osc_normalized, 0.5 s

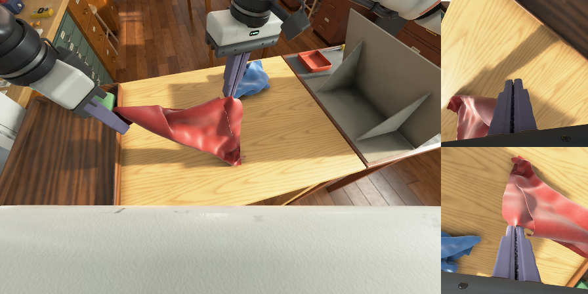R 467 -21 215, 8 15 -99, -48 87 9, 2. L 359 220 210, 17 -10 -98, 51 86 0, 2. Base. Head 0 60. Camera 137 0 505, 50 0 -87, 0 -100 0

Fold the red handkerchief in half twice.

[-0.065, -0.026, 0.380, 0.075, -0.056, -0.107, 0.99, 0.126, 0.046, 0.434, -0.043, -0.080, 0.030, 1.00, 0.000, 0.000, 0.000, 0.000, 0.000]
